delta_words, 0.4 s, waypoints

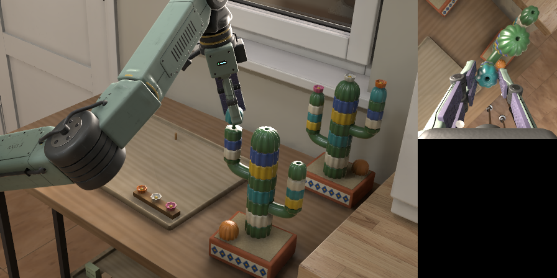R 64 536 1035, 26 96 1, 6 0 -100, 34. Base. Camera 860, 1 50 86, 100 -3 0

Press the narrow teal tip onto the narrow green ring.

R down 10 tipaway 0 close 10
